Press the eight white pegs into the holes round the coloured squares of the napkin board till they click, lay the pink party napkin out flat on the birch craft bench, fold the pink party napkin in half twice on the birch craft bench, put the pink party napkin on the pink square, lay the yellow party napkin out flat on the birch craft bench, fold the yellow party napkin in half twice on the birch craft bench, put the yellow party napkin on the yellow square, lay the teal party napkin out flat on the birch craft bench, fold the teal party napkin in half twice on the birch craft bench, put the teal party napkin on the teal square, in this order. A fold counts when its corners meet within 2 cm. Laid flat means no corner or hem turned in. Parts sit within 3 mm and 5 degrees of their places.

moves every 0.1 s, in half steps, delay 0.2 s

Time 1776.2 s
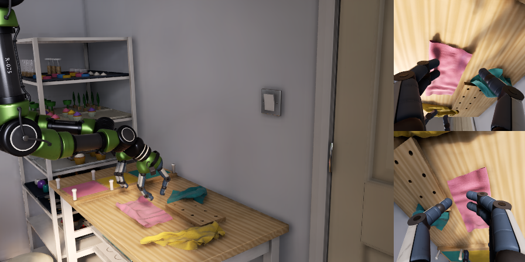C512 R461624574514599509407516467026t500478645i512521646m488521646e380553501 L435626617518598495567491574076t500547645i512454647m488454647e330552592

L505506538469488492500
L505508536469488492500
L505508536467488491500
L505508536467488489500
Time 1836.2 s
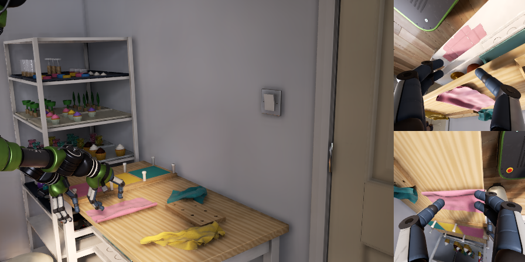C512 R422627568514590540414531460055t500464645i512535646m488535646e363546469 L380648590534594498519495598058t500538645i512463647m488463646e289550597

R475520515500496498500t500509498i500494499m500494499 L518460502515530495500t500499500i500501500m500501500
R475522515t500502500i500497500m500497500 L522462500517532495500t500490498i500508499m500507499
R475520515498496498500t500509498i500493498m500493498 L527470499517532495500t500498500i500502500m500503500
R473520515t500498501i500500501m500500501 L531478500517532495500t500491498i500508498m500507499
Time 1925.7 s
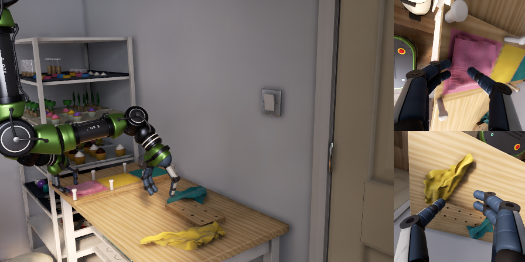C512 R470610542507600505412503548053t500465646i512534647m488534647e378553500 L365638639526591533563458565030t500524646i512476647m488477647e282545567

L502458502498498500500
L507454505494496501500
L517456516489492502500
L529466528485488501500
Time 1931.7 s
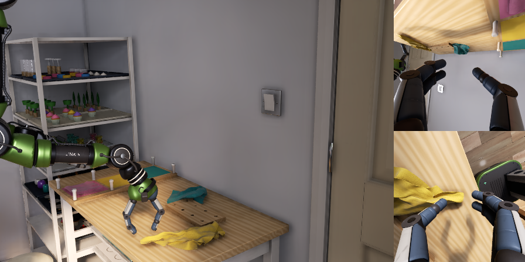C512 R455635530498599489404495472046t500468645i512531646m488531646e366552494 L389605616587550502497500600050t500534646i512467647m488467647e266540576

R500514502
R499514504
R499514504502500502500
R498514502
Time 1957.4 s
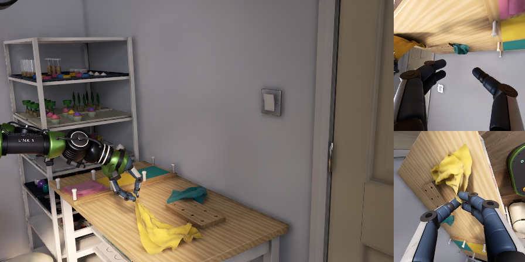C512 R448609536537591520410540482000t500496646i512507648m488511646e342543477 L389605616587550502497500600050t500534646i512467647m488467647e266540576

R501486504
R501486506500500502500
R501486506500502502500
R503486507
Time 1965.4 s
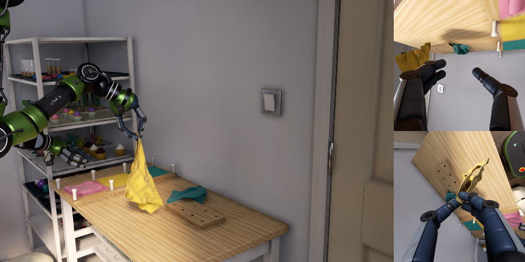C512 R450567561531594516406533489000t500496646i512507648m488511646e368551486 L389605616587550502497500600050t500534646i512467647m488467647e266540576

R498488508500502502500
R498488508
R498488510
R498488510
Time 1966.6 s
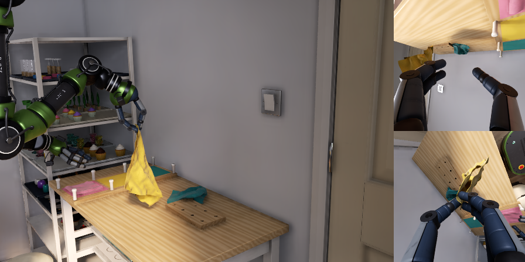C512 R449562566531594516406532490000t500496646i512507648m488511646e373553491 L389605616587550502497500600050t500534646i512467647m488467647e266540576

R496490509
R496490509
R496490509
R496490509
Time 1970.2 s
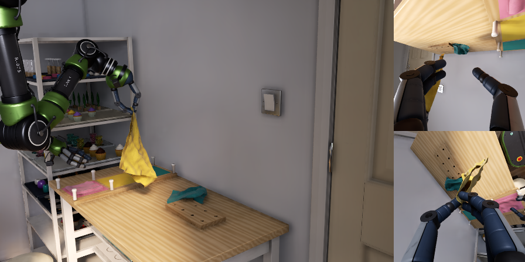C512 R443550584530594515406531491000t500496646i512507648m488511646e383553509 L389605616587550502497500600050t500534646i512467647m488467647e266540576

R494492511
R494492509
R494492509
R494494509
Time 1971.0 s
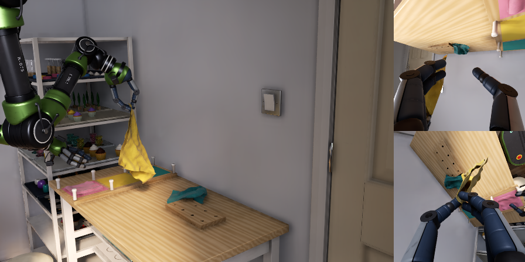C512 R441548588530594515406531491000t500496646i512507648m488511646e384552513 L389605616587550502497500600050t500534646i512467647m488467647e266540576

R498498500
hold
hold
hold
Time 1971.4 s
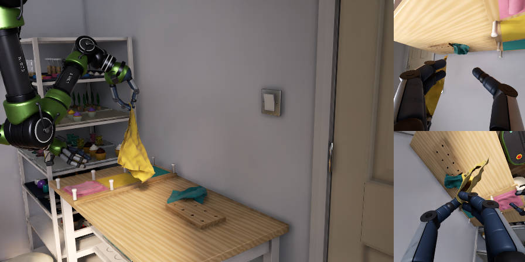C512 R441548589530594515406531491000t500496646i512507648m488511646e384552514 L389605616587550502497500600050t500534646i512467647m488467647e266540576

hold
hold
hold
hold
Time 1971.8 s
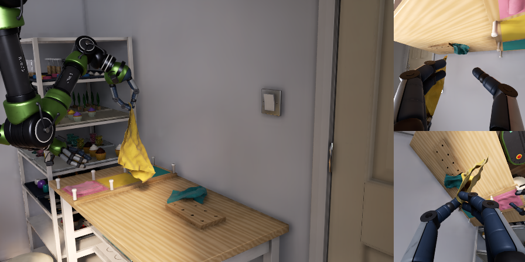C512 R441547589530594515406531491000t500496646i512507648m488511646e384552514 L389605616587550502497500600050t500534646i512467647m488467647e266540576

hold
hold
hold
hold
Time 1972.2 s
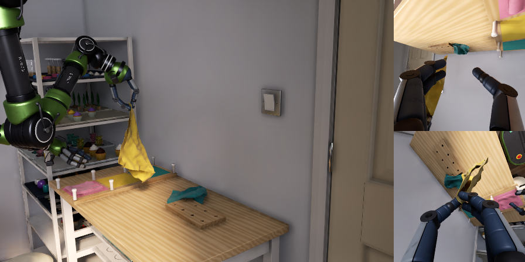C512 R441547589530594515406531491000t500496646i512507648m488511646e384552514 L389605616587550502497500600050t500534646i512467647m488467647e266540576

R501498504504504501500 L501500494500496498500t500497500i500502500m500502500
R502498511508508500500 L504500489501494494500t500489497i500508498m500508498
R502498519512512500500 L509498484504492489500t500496499i500504499m500503499
R503498527514516501500 L512496482505490485500t500488497i500510498m500510498
R502498531516518503500 L514494480505488483500t500504501i500498501m500498501
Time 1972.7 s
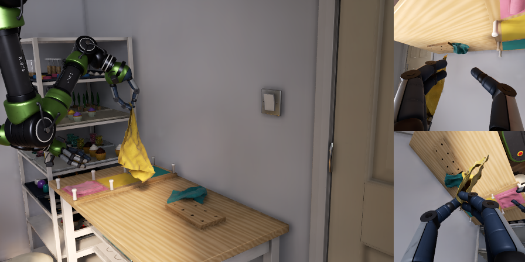C512 R441547590530594517405531494000t500496646i512507648m488511646e384552515 L389605615587548504495500600040t500528645i512471646m488471646e266540578

R502498533518520503500 L514494480503486482500m500498501
R500498533518520503500 L514492480503486482500
R500500531518520503500 L514494480503486482500
R502498529518520503500 L514494478505486483500
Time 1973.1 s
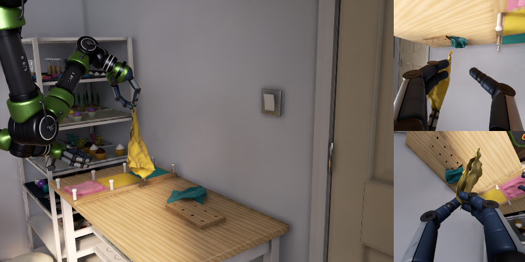C512 R442547596531593522405530507000t500496646i512507648m488511646e385551518 L392604613591540512488498599040t500529645i512472646m488471646e267541589

R502498529518520502500 L514494478505486483500
R502496529518520502500 L514494478505488483500
R502496531518520503500 L513494478503488482500
R502498533520520504500 L513494478503486482500
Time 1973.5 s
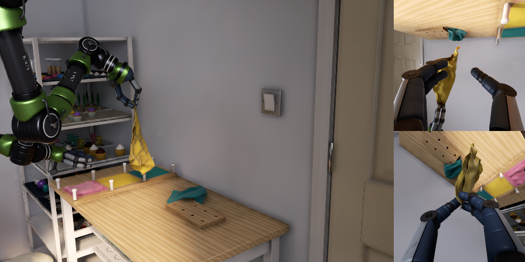C512 R442547602532591528406527521000t500496646i512507648m488511646e386551522 L395603610593530520480497598043t500531645i512471647m488470646e272544598

R502500533520520504500 L513496478503486482500
R500500531518520502500 L513496478505486483500
R500498531518520502500 L513496478505488483500
R500498529518520503500 L514494478503488482500
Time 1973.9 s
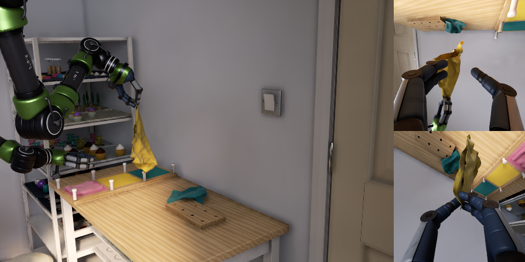C512 R443547608534588534409522535000t500496645i512507648m488511646e387550526 L397602607594520528472498596043t500531645i512470647m488470646e280546602

R502498529518520503500 L516494479503488482500
R504498531518520503500 L516494479503486482500
R502498531518520503500 L514494478505486483500
R501498527516516503500 L512496480503488486500
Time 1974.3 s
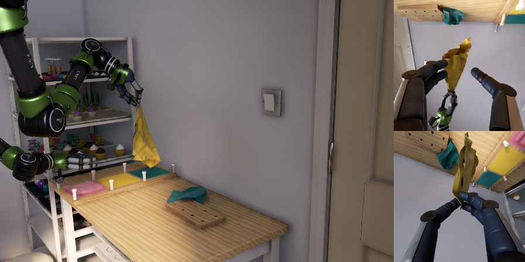C512 R443547613537585538413516547000t500496645i512507648m488511646e387548529 L399601604593509535465498594043t500531645i512470647m488470646e288549602

R500498520512512502500 L509496484502492488500
R500498512508508502500 L504496489
hold
R498498500
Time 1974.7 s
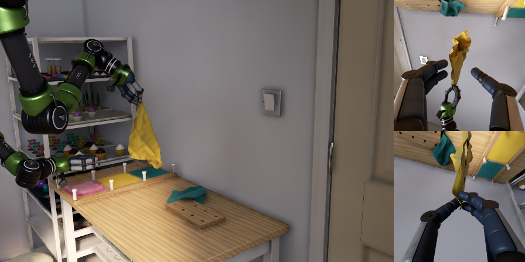C512 R444547618539582542418511556000t500496645i512507648m488511646e388547533 L401600601591501541459500591043t500531645i512470647m488470646e296551599

hold
hold
hold
hold
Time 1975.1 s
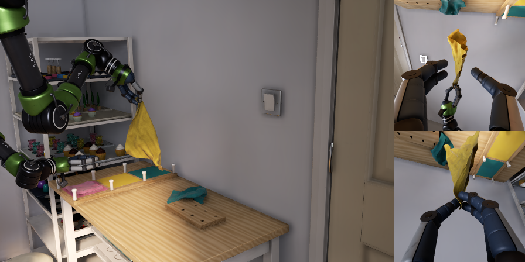C512 R443547619539582542419510557000t500496645i512507648m488511646e388547534 L401600601591500542458500591043t500531645i512470647m488470646e297551599

hold
hold
hold
hold
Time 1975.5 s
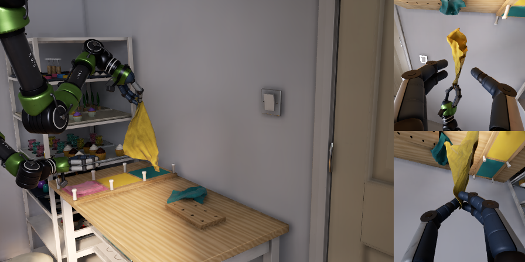C512 R444547619539582542418510557000t500496645i512507648m488511646e388547534 L402600601591500542458500591043t500531645i512470647m488470646e297551599

hold
hold
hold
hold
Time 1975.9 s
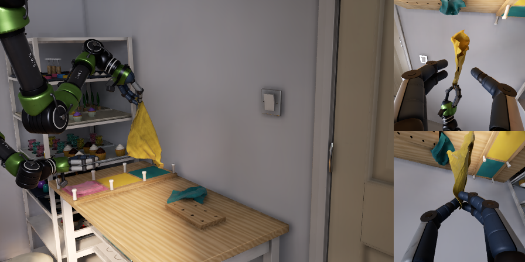C512 R444547619539582542418510557000t500496645i512507648m488511646e388547534 L402600601591500541459500591043t500531645i512470647m488470646e297551599

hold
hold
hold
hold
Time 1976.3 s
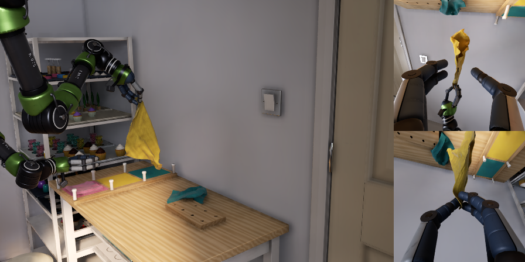C512 R444547619539582542418510557000t500496645i512507648m488511646e388547534 L402600601591500541459500591043t500531645i512470647m488470646e297551599

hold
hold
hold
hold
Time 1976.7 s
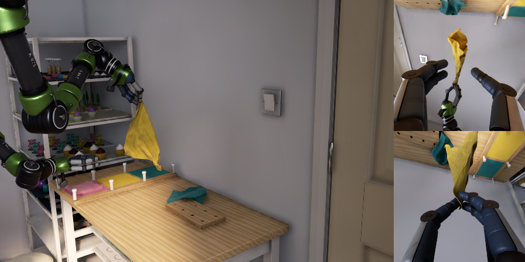C512 R444547619539582542418510557000t500496645i512507648m488511646e388547534 L402600601591500541459500591043t500531645i512470647m488470646e297551599

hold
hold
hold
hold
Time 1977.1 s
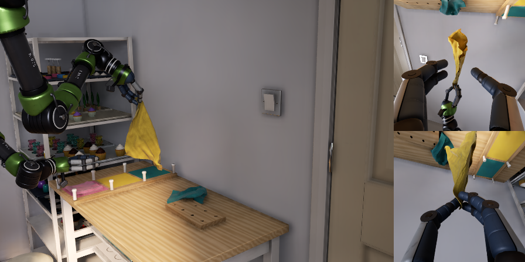C512 R444547619539582542418510557000t500496645i512507648m488511646e388547534 L402600601591500541459500591043t500531645i512470647m488470646e297551599

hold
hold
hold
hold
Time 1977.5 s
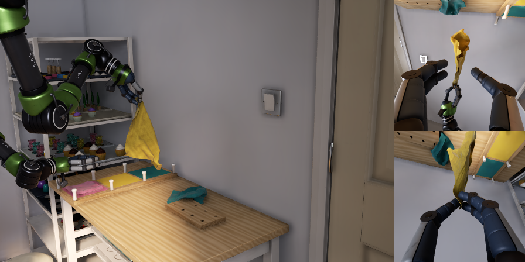C512 R444547619539582542418510557000t500496645i512507648m488511646e388547534 L402600601591500541459500591043t500531645i512470647m488470646e297551599

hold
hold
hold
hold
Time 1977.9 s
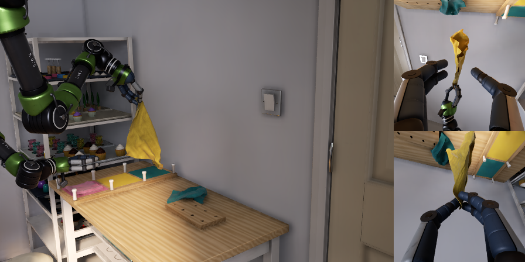C512 R444547619539582542418510557000t500496645i512507648m488511646e388547534 L402600601591500541459500591043t500531645i512470647m488470646e297551599

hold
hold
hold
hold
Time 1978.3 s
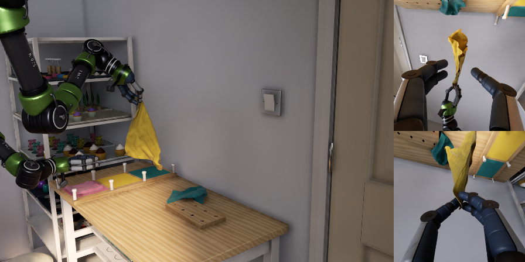C512 R444547619539582542418510557000t500496645i512507648m488511646e388547534 L402600601591500541459500591043t500531645i512470647m488470646e297551599

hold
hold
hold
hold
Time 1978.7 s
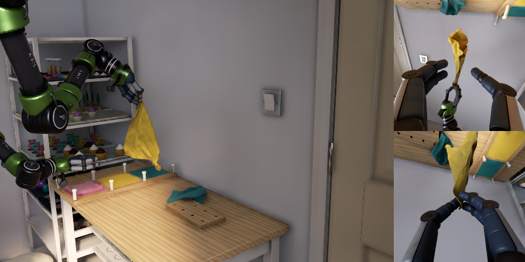C512 R444547619539582542418510557000t500496645i512507648m488511646e388547534 L402600601591500541459500591043t500531645i512470647m488470646e297551599

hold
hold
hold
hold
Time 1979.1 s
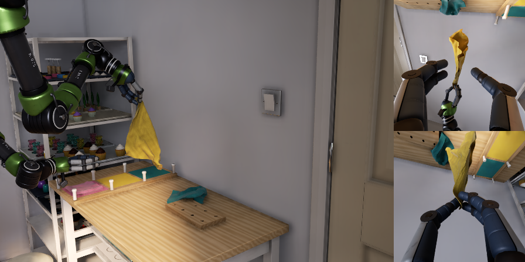C512 R444547619539582542418510557000t500496645i512507648m488511646e388547534 L402600601591500541459500591043t500531645i512470647m488470646e297551599

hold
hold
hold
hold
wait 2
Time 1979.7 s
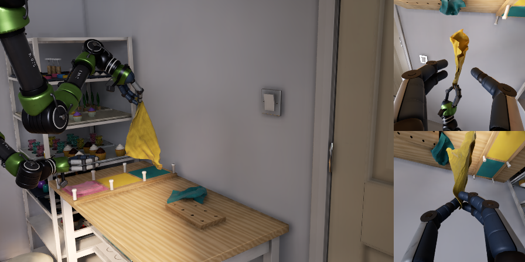C512 R444547619539582542418510557000t500496645i512507648m488511646e388547534 L402600601591500541459500591043t500531645i512470647m488470646e297551599

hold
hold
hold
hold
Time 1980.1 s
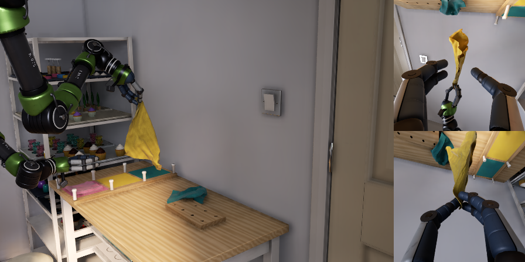C512 R444547619539582542418510557000t500496645i512507648m488511646e388547534 L402600601591500541459500591043t500531645i512470647m488470646e297551599

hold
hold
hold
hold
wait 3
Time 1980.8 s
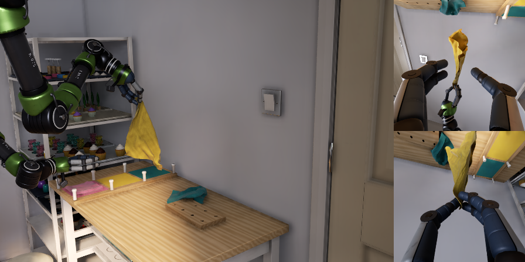C512 R444547619539582542418510557000t500496645i512507648m488511646e388547534 L402600601591500541459500591043t500531645i512470647m488470646e297551599

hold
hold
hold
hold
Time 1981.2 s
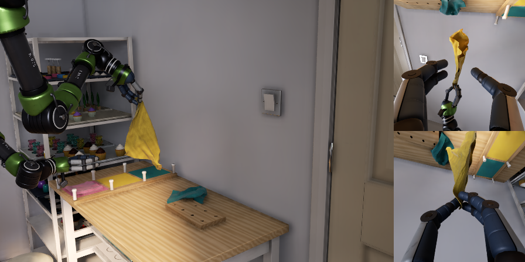C512 R444547619539582542418510557000t500496645i512507648m488511646e388547534 L402600601591500541459500591043t500531645i512470647m488470646e297551599

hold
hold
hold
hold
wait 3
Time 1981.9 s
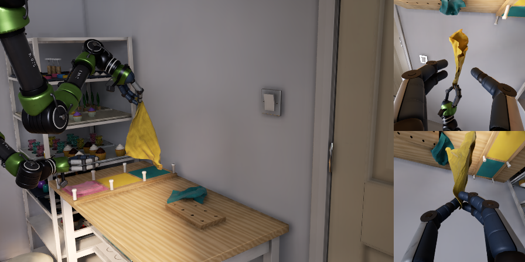C512 R444547619539582542418510557000t500496645i512507648m488511646e388547534 L402600601591500541459500591043t500531645i512470647m488470646e297551599

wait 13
L503496505500498500500
L510492510500496500500
L517488518500494500500
L522484521
L522482525500494500500
L522480525500494500500
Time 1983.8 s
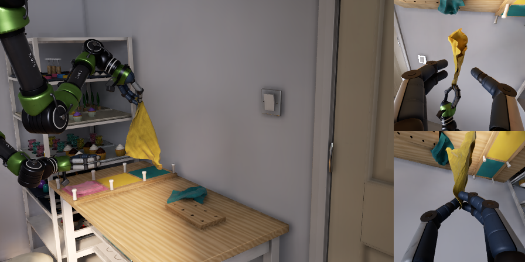C512 R444547619539582542418510557000t500496645i512507648m488511646e388547534 L403599603590500543457500590043t500531645i512470647m488470646e297552598

L520482524502494500500
L520482524502494498500
L518484522500494498500
L515486515
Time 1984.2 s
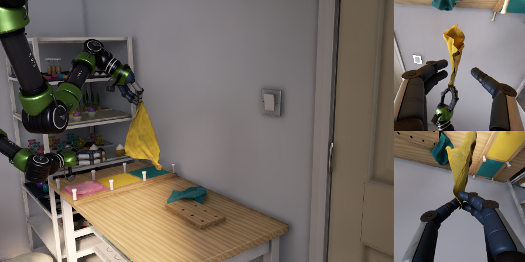C512 R444547619539582542418510557000t500496645i512507648m488511646e388547534 L407596607589500546454500589043t500531645i512470647m488470646e298552596

L511490508
hold
L500498500
hold
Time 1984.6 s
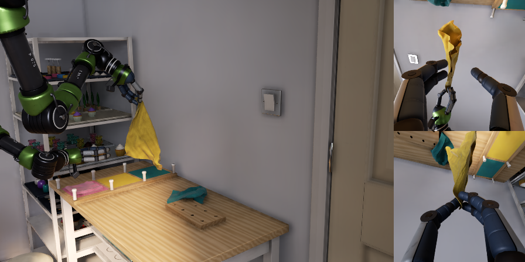C512 R444547619539582542418510557000t500496645i512507648m488511646e388547534 L410594611588500548452500588043t500531645i512470647m488470646e299552594

hold
hold
hold
L499498496
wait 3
R498498500498500500500
R498498500494498499500
R498498502492496498500
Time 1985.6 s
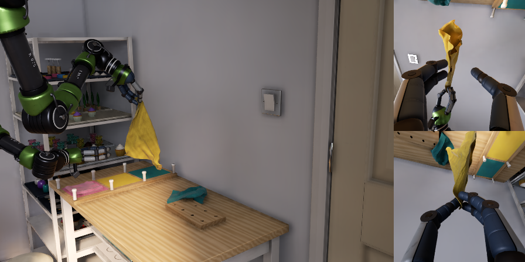C512 R444547619539582542418510557000t500496645i512507648m488511646e388547534 L410594611588500548452500588043t500531645i512470647m488470646e299552594

R500498502490496498500
R500498502490496500500
R500498500488496500500
R500498500488496500500
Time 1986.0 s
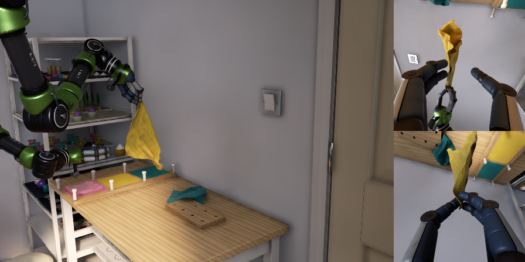C512 R444547619539583539418513555000t500496645i512507648m488511646e388546535 L410594611588500548452500588043t500531645i512470647m488470646e299552594

R498498500488496500500
R498500502488494500500
R498500502488494500500
R498500502488494500500
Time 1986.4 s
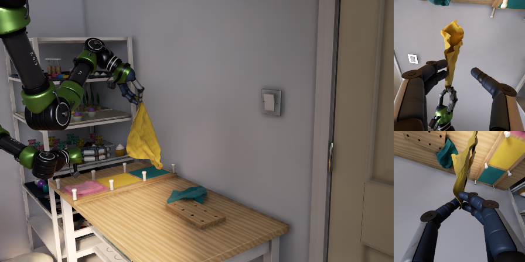C512 R444547619538586534416517552000t500496645i512507648m488511646e389545537 L410594611588500548452500588043t500531645i512470647m488470646e299552594

R498498500490496500500
R498498500490496500500
R500498500490496500500
R500498502488496500500
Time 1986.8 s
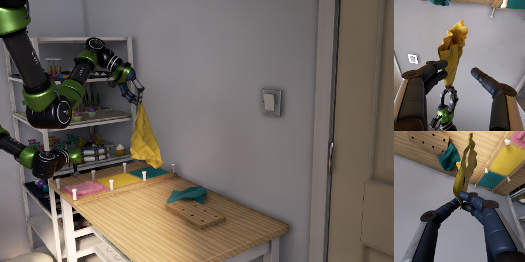C512 R443547620537588529415520548000t500496645i512507648m488511646e389544539 L410594611588500548452500588043t500531645i512470647m488470646e299552594

R500498502488496500500
R498498502488494500500
R498498502488494500500
R498498502488494500500
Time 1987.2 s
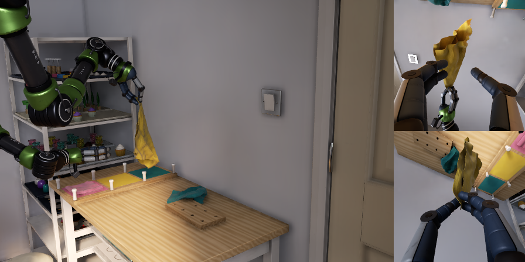C512 R443547620537590524414524544000t500496645i512507648m488511646e389543542 L410594611588500548452500588043t500531645i512470647m488470646e299552594

R498500502488496500500
R498500500490496500500
R498500500490496498500
R498498502490496500500
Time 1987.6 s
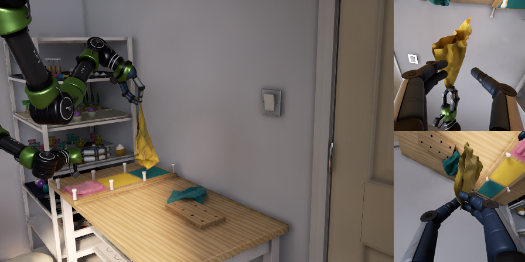C512 R443547621536591518412527540000t500496645i512507648m488511646e390542544 L410594611588500548452500588043t500531645i512470647m488470646e299552594

R498498502488496500500
R500498502488494500500
R500498502488494500500
R500500502488494500500
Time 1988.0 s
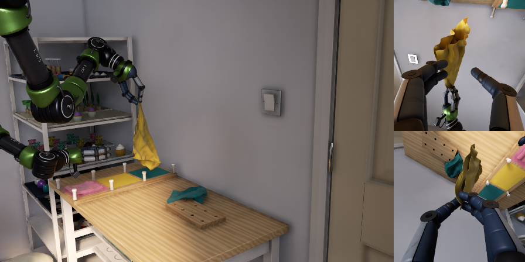C512 R443547621536592513411530536000t500496645i512507648m488511646e390541546 L410594611588500548452500588043t500531645i512470647m488470646e299552594

R498500500488496500500
R498500500488496500500
R500500500490496500500
R500500500492496500500
